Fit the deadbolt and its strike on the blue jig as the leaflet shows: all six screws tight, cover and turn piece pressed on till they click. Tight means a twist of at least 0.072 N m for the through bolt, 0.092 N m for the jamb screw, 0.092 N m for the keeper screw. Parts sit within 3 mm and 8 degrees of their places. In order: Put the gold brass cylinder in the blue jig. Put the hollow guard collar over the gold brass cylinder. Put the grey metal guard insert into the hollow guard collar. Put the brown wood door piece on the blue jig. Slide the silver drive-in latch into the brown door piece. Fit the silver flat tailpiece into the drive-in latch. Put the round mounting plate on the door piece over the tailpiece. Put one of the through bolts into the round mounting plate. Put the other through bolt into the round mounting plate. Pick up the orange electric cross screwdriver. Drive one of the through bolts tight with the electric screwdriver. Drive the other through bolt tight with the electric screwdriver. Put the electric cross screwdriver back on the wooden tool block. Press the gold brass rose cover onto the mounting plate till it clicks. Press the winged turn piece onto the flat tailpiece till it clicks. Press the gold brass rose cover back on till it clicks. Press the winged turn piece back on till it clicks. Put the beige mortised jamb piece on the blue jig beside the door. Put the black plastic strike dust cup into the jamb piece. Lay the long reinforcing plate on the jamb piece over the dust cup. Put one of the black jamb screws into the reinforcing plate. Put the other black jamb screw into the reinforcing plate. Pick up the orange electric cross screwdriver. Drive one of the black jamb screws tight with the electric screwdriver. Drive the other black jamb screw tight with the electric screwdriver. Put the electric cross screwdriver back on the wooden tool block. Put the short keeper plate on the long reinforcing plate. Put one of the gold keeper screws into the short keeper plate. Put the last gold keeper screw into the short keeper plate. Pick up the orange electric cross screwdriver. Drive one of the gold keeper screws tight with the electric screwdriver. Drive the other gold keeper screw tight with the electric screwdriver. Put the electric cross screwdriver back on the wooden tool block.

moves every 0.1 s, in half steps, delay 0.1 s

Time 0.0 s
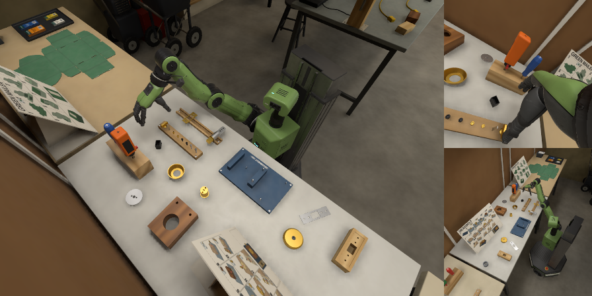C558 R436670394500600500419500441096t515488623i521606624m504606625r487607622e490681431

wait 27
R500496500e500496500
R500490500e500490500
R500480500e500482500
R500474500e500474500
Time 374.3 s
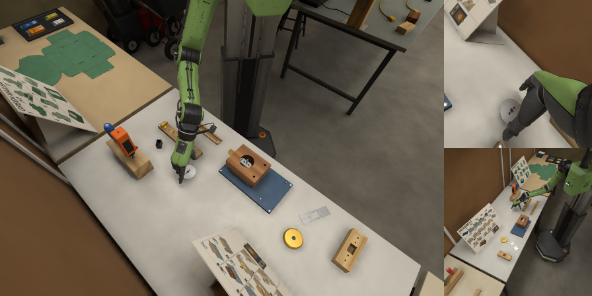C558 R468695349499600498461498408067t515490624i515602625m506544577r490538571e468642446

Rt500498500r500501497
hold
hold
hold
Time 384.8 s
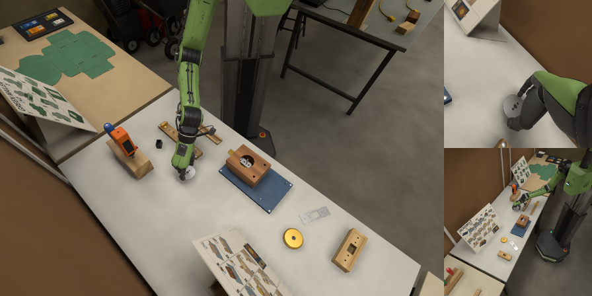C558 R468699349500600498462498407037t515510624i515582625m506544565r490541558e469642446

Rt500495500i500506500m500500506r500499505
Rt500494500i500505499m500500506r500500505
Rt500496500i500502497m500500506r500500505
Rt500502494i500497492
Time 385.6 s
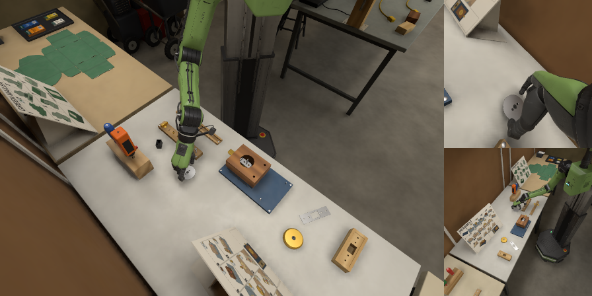C558 R468698349500600498462498407040t515509617i515584617m506544574r490540566e469642446

Rt500502497i500499498m500499500
Rt500500498
Ri500502498m500500501
hold
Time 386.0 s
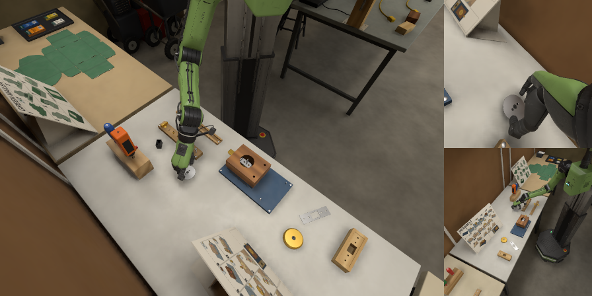C558 R468698349500600498462498407034t516513613i515581614m506543574r490540566e469642446

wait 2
R500502500t500498502i500502502
R499506498
R497508499i500501502
R497508499
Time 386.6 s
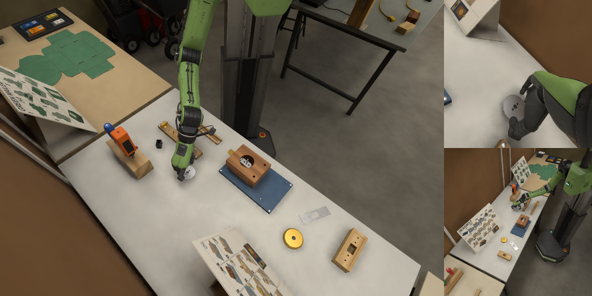C558 R468699349500600498462498407038t515510613i515584614m506544575r490540566e469642445

R498508501500498500500
R501508502
R501508502
R500508500
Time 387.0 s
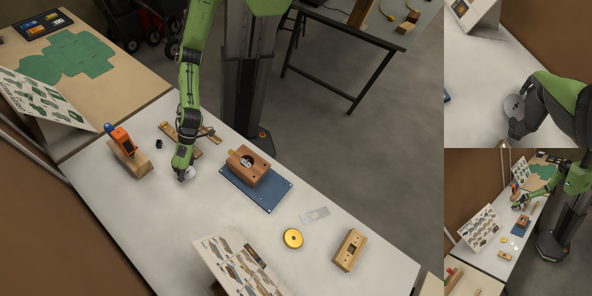C558 R468701349500600498463498407038t516510614i515583615m506544575r490540566e469642445

R499510498500498500500
R500508500
R500504500
hold
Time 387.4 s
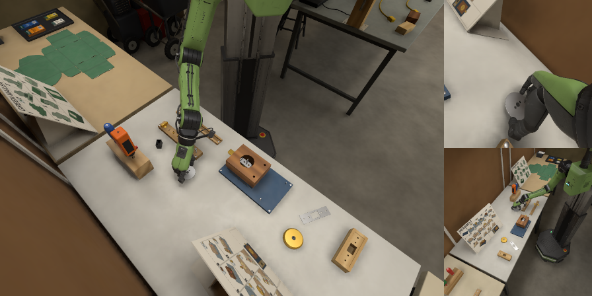C558 R468703349500600498464498407039t515510614i515584615m506544575r490540566e470642445

R500502500
Rt499500501
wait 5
Rt501502500i500497500
Rt501507499i501492499m500500498r500500499
Rt501512499i501487498m500500497r500500497
Rt501514498i501486497m500500497
Rm500500497r500500497
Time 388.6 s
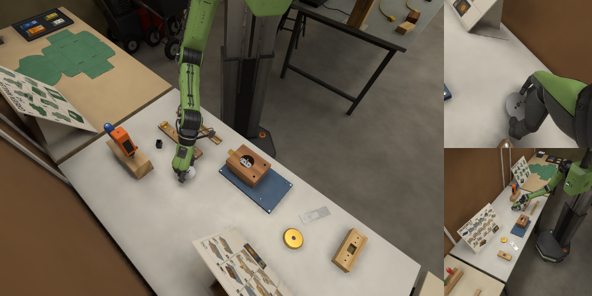C558 R468703349500600498464498407036t515512614i515582615m506544572r490540564e470642445

Rm500500497r500500497
Rt501508500i501495500m500500497
Rt501502500i501498500m500500497r500501497
hold
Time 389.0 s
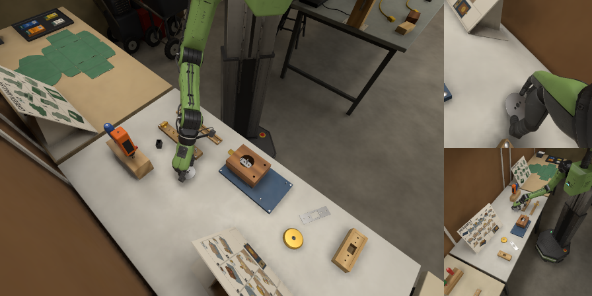C558 R468702349500600498464498407033t515514613i515580614m506544569r490540560e470642445

Rr500501500
Rm500500501
Rt500503501r500500502
hold
Rm500500501
hold
R498506501
R498502501
R498498501
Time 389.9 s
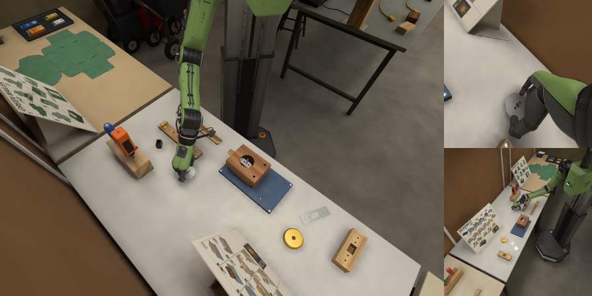C558 R468702349500600498464498407033t515514613i515580614m506544569r490541561e470642445

R498494501500502500500
R497490499t500503499i500497499
R497488499i500496499
R497490499t500504498i500495498m500500499
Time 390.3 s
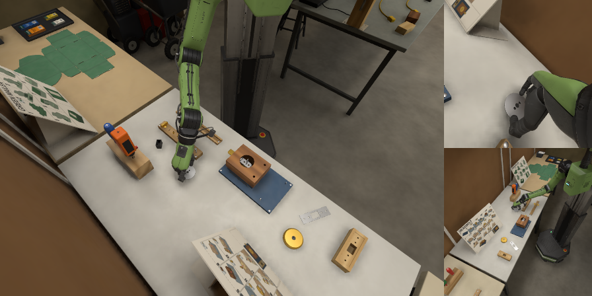C558 R468701349500600498463498407032t515514613i515580614m506544569r490541561e469642445

Rt501505499r500500499
Rt501506499i501494499m500500498
Rt500508498i501493498r500501498
Rm500501498
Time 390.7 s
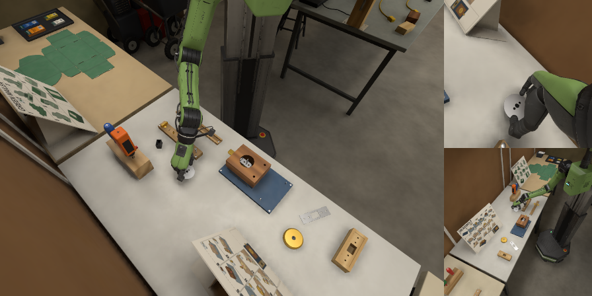C558 R467700349499600498463498407033t516514613i515579614m506544568r490541560e469642445

Rt500509498i501491498m500501498r500501498
Rt500510498
Ri501489497m500500498r500500498
Rt500511498
hold
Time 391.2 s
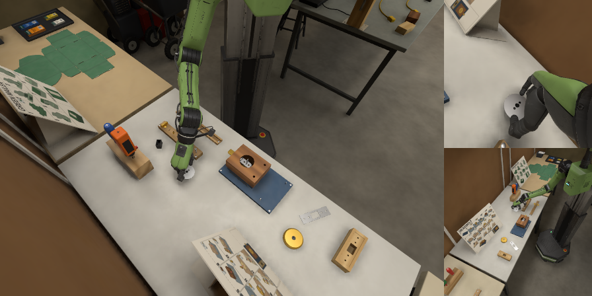C558 R467700349499600498463498407033t515514612i515580614m506545564r490542557e469642445

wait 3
Ri502488497m500501499r500501499
hold
R503492501500502500500
R503486501
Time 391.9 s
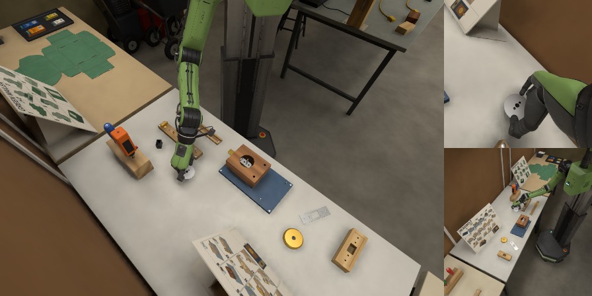C558 R467700349499600498463498407033t515514612i515580614m506545563r490543556e469642445

R501482502
R500484500500502500500
R500490500
hold
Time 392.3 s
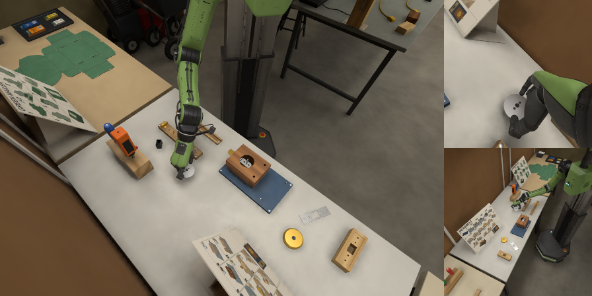C558 R468696349499600498461498408033t515514612i515580614m506545563r490543556e468642446

hold
R504490501
R511480501
R515468501
R521462502499502498500
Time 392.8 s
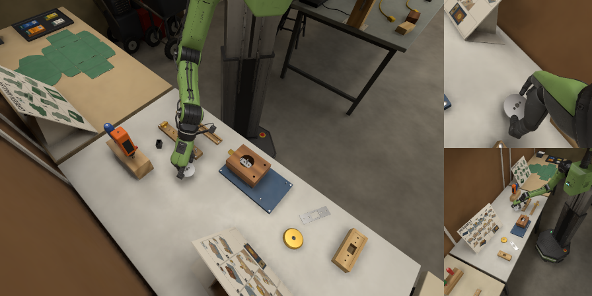C558 R469694349500600498461498408033t515514612i515580614m506545563r490543556e468642446

R528458502
R534460502499500496500
R538464501498498494500
R542470501498498494500
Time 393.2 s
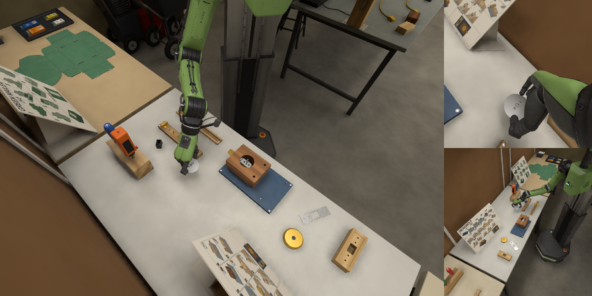C558 R474686349501600497461498408033t515514612i515580614m506545563r490543556e469642446

R547472502498496494500
R549476501498494492500
R551478501496494493500
R552482500498494492500
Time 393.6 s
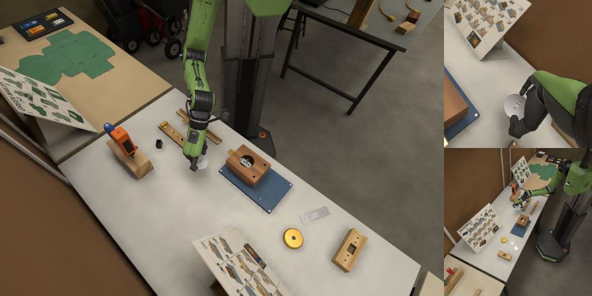C558 R483680350506600496463498407033t515514612i515580614m506545563r490543556e473643446

R552484500497494490500
R552486500497494490500
R553488502497494490500
R553488502497492490500
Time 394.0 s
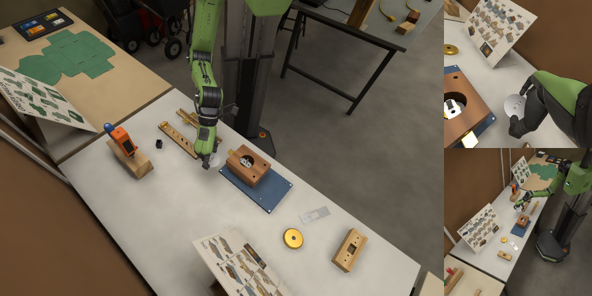C558 R494677350512599494467498406033t515514612i515580614m506545563r490543556e480645447

R553492502497492490500
R555494501498492492500
R556496503498490492500
R556498503498490492500
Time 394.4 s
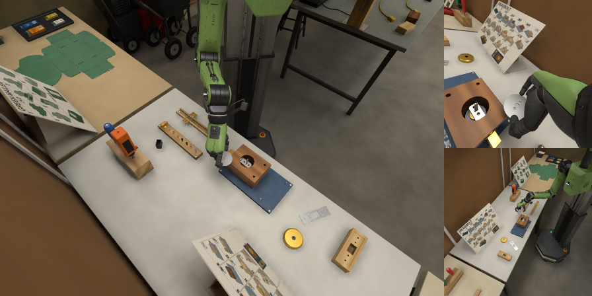C558 R506675350519598493473498404033t515514612i515580614m506545563r490543556e490647448

R556502503500490494500t499511498
R553504502500488494500
R553504502499488496500
R549504503499488496500
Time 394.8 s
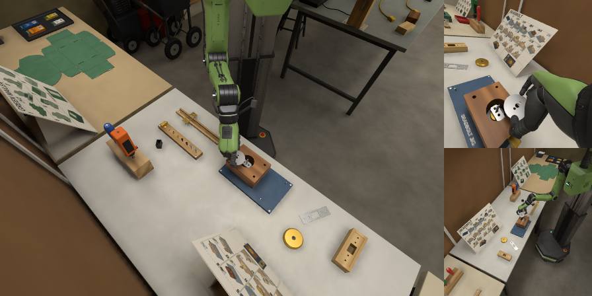C558 R516675351524597494479499402033t514514612i515580614m506545563r490543556e497647448

R540502502499490498500
R527500500499492498500
R515500500
hold
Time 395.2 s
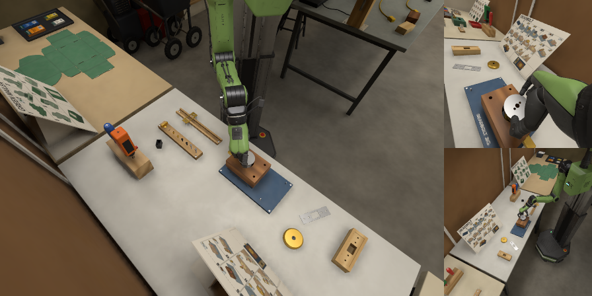C558 R525676351526597495487498401033t514514612i515580614m506545563r490543556e504647448

hold
hold
R503500501
R503502501500498500500
R503504501
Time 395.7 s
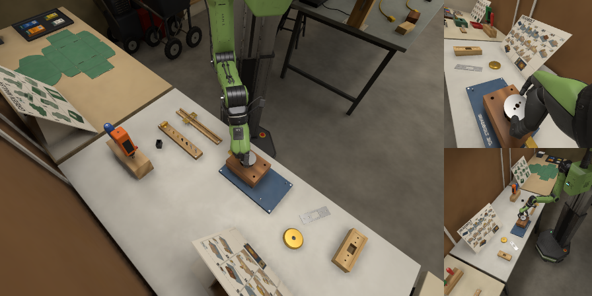C558 R525676351526596495487498401033t514514612i515580614m506545563r490543556e504647448

R503504501
R503504501
R501506502
R501508502
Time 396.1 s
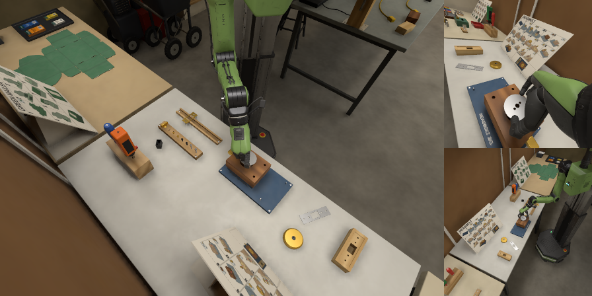C558 R525677351526596495488498401033t514514612i515580614m506545563r490543556e504647449

R500508500
hold
Rt502511498
hold
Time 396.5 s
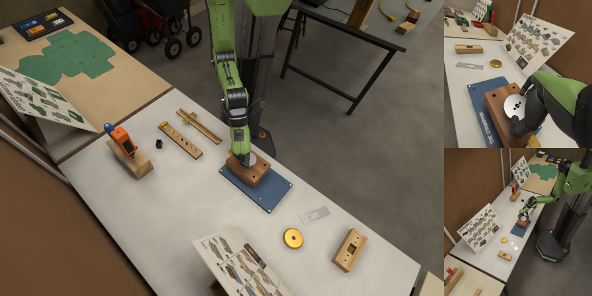C558 R526679351526597495488498401033t514514612i515580614m506545563r490543556e504647449

hold
R497500499
R495502497500502500500
hold
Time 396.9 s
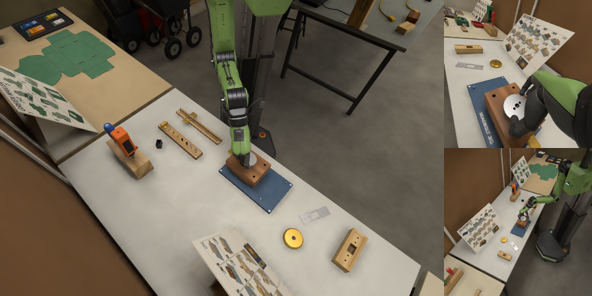C558 R525679351526597495488498401034t515514613i515580614m506545563r490543556e504647449

hold
hold
R498502501
R498506501
R499508503
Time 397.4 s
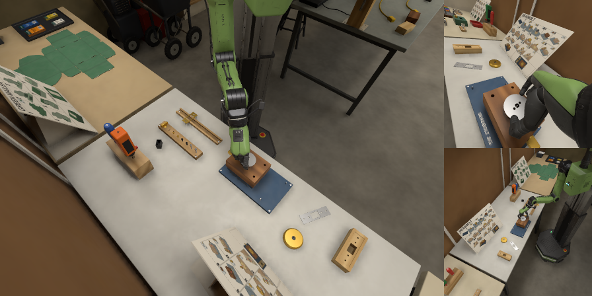C558 R525679351526597495487498401034t515514613i515580614m506545563r490543556e503647449

R501508502
hold
hold
hold
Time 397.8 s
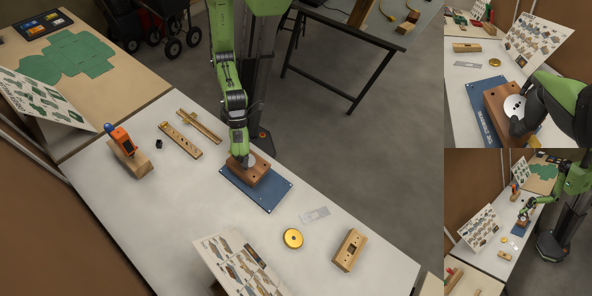C558 R525681351526597495487498401034t515514613i515580614m506545563r490543556e503647449

R500502500
R498504501
R498506501
R500506500
R500506500
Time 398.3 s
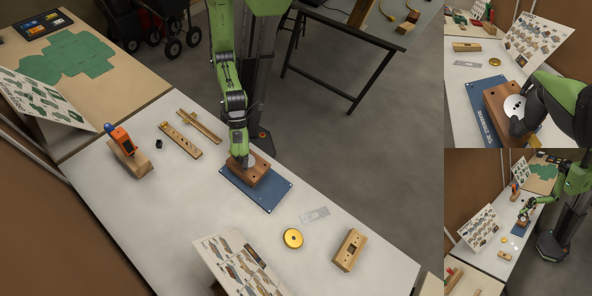C558 R525682351526597495487498401034t515514613i515580614m506545563r490543556e503647450

R500506500
hold
hold
hold
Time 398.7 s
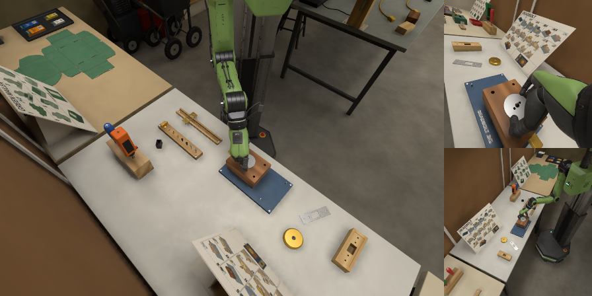C558 R525682351526597495487498401034t515514612i515580614m506545563r490543556e503647450

R500502500501496504500
R502500499500492506500
R502500499501488510500
R502500499501486510500t499511498
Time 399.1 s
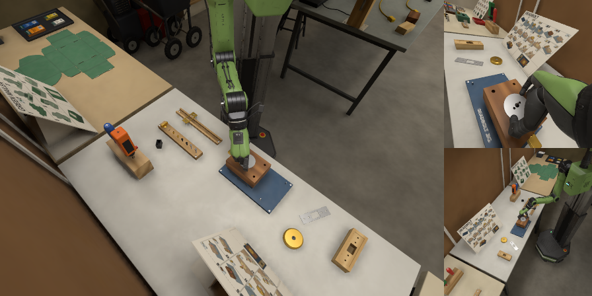C558 R525682351522598497492498400034t516514612i515580614m506545563r490543556e504647449

R502500499500484513500
R502500499500482513500
R504500501499480515500
R504500501499478515500
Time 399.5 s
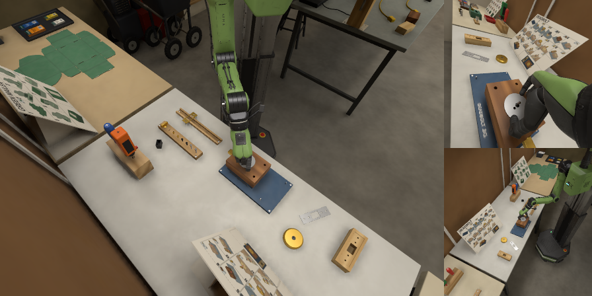C558 R525682351513599499505498400033t515514612i515580614m506545563r490543556e505647447

R504500499499476515500
R504500499499476515500
R504500499497476516500
R503500501495476516500
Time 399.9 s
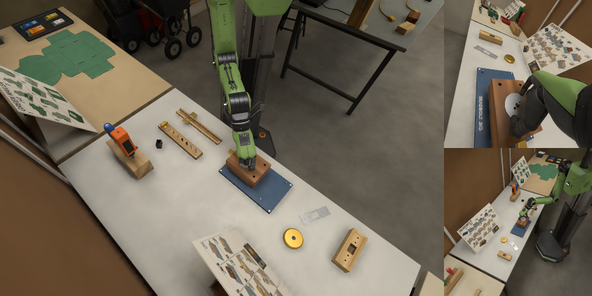C558 R525683351502600499522498402033t515514612i515580614m506545563r490543556e506647446

R503500501495476516500
R503500503495476516500
R503500503495476516500
R504498499492478515500t502514493i502492493
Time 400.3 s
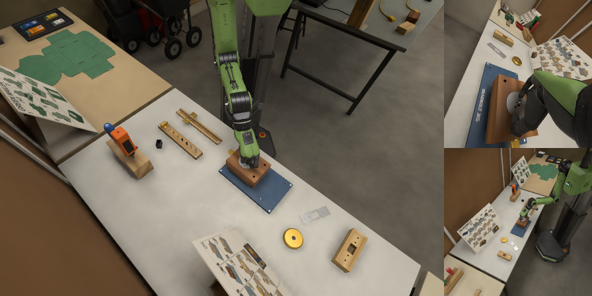C558 R524683352490599494539498408024t515518612i517569611m506545563r490543556e507647447

R505500494492478515500t503515491i502493493
R506498494492480513500i501496495
R506498492491482511500t501513494i500500499
R507498489493484511500
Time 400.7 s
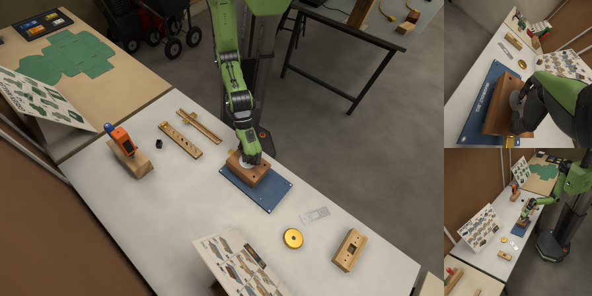C558 R524683353483598488551499414018t517520608i518562604m506545563r490543556e508647448

R507498487493484511500i500501501
R507496487492486509500
R507498487492490507500
R507498487494492506500
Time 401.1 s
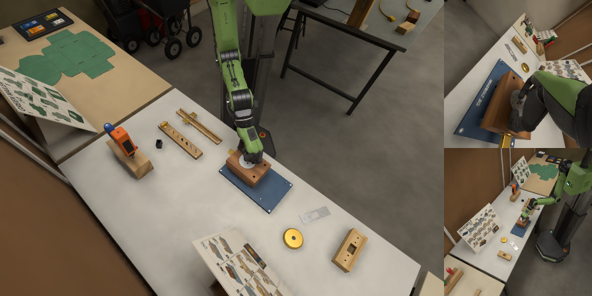C558 R524683353477595481561499421017t519523608i518563605m506545563r490543556e509647450

R506498486495494504500
hold
hold
hold
hold
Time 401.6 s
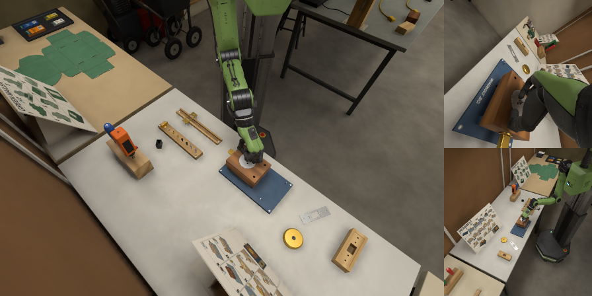C558 R524683353475595479563499422016t520523608i518564605m506545563r490543556e509647451

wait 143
R507492483
R507488483t497505499i499503503m500499502r500499502
R507484483t498496503i498511507m500499505r500499505
R505486484t496490505i497516508m500498508r500496507
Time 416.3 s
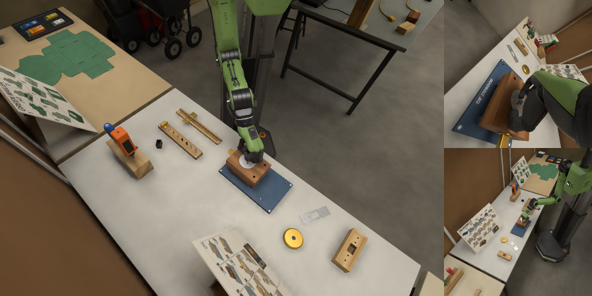C558 R524682353475595479563499422017t520523609i518564606m506545563r490543556e510647451

R504492486t496489504i498516507m500500506r500498507
Rt496490503m500500506r500499505
Rt496495501m500500504r500500503
R499498503t498499500i500501500
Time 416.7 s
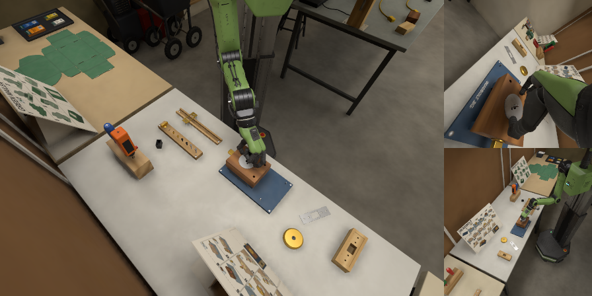C558 R525680351476595478563498422038t516510615i515583615m506544572r490540564e510647449

Rt500502499r500500501
R500500500
Rt501501500
hold
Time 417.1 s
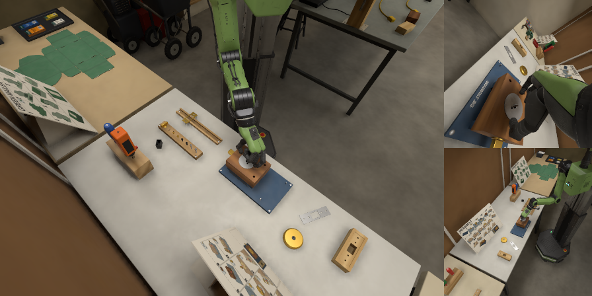C558 R525680351476595478563498422038t515510614i515583615m506544574r490540566e510647449

hold
hold
R502500499
R502500499502502499500
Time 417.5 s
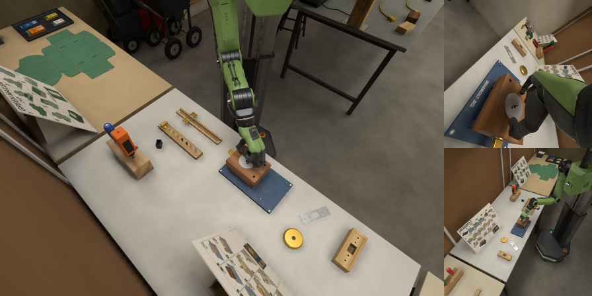C558 R525680351476595478563498422038t515510614i515583615m506544574r490540566e510647449

R501502497503506495500
R499502498506510492500
R497502499507514489500
R497500499508518487500
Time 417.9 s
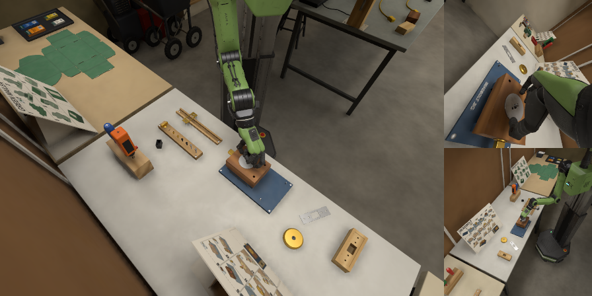C558 R525681351479596483557498418038t515510614i515583615m506544574r490540566e509647448

R497500499508520487500
R497500499510522484500
R497500499509524482500
R497500499507526483500
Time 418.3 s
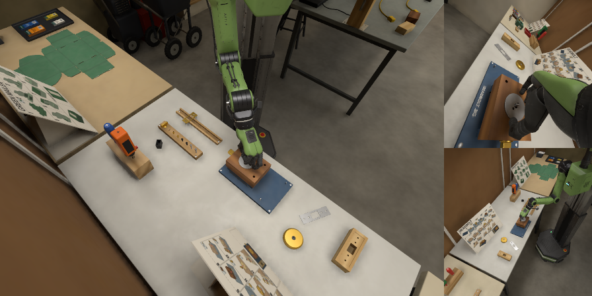C558 R525681351488599492543498410038t515510614i515583615m506544574r490540566e508646446

R497500499507528481500
R497500499507528481500
R497498499507528481500
R497500499505528482500
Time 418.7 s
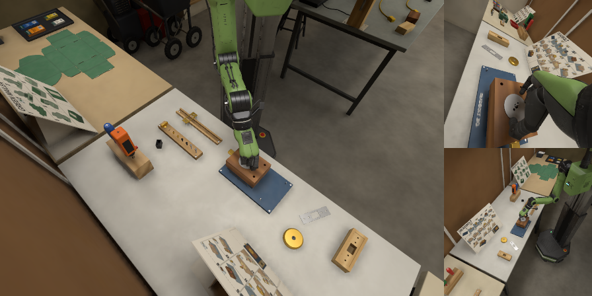C558 R525681351499600498526498404038t515510614i515583615m506544574r490540566e507647446

R496500499503526482500
R496502501501524483500
R498500501501522485500
R498500501501520485500
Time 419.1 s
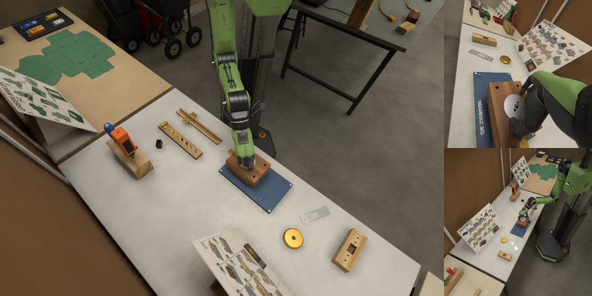C558 R525681351513599499506498400038t515510614i515583615m506544574r490540566e505647447

R498500501500518487500
R498500501499512492500
R500500500499506496500
R500500500
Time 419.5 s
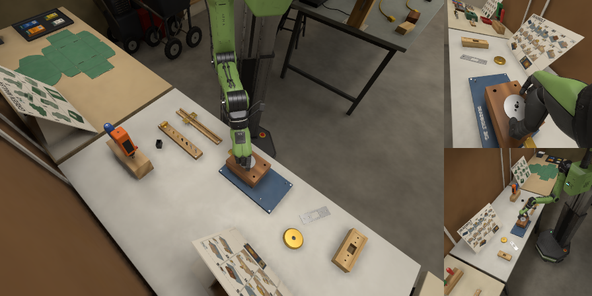C558 R525681351519598498496498400038t515510614i515583615m506544574r490540566e504647448

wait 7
Rt500501500i500499500
R501502497t500505499i500494499m500500499r500500499
R501504496t500502500i500497500m500500499
Rt501506499i501494499m500500498r500500498
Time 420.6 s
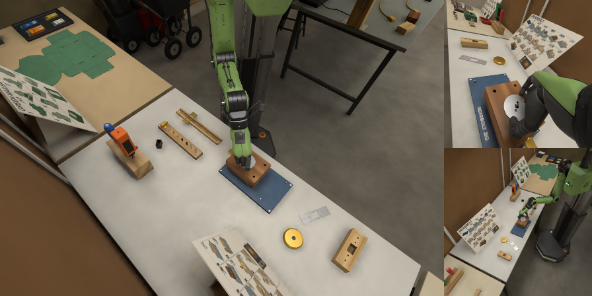C558 R525681351519598497496498400033t515513614i515579615m506544574r490540566e504647448

R499504498t501510499i501491498m500500497r500500497
R500506500t501510498i501491497m500500497r500500497
R500506500m500500497r500500497
R500508500t499489499i499510500m500500503r500500503
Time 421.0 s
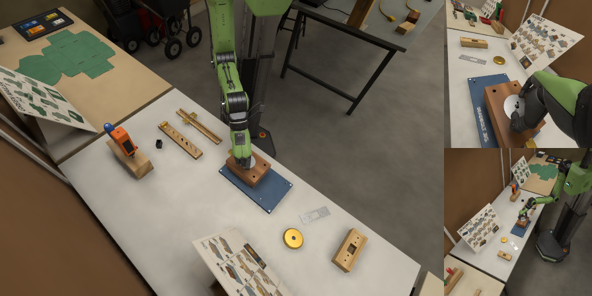C558 R525682351519598497496498400019t516523612i516570612m506544570r490540562e504647447

Rt499485499m500500504
Rt498484499
Rt498489500
Rt498493500
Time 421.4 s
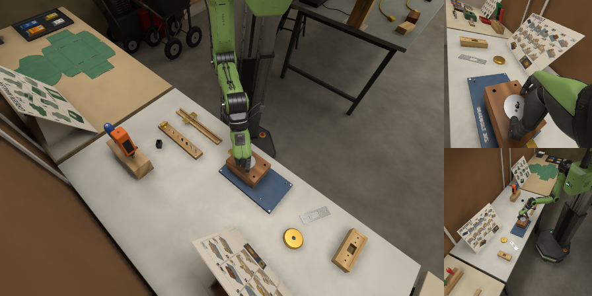C558 R525683350519598497496498400038t515509611i515581613m506544574r490540566e504647447

Rt501502501
Rt501505501
Rt501506501
Rt501504500
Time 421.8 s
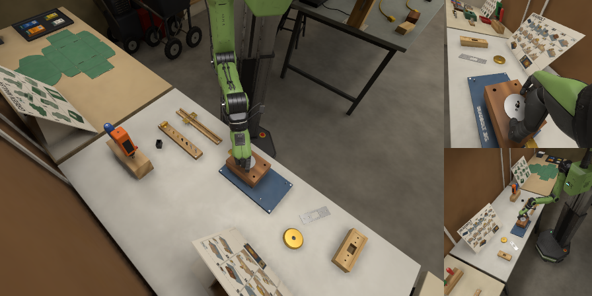C558 R525683351519598497496498400038t515510612i515582613m506544574r490540566e504647447

Rt500503500
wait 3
R501502502
hold
Rt500500501
hold
Rt500499501
Rt501503495i501496494
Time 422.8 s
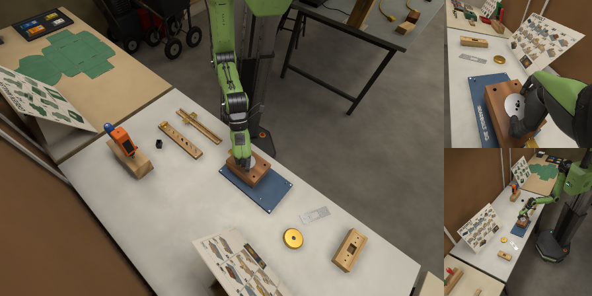C558 R525683351519598497496498400034t515513612i515582613m506544574r490540566e504647448

Rt501504495
Rt500502497i499500500
Rt499501502i499500503
Rt499503502i500497502m500500497r500500497
